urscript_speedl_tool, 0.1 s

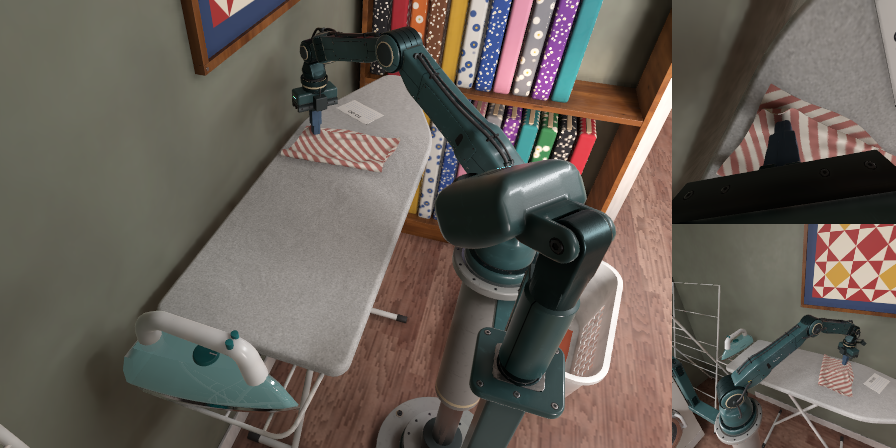R -53 698 1166, 0 100 0, 90 0 43, 0. Camera 1599, 0 67 74, 100 0 0

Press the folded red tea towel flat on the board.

speedl(in_tool([0.002, 0.001, 0.015, 0.00, 0.00, 0.00]), a=5)
rq_move(255)
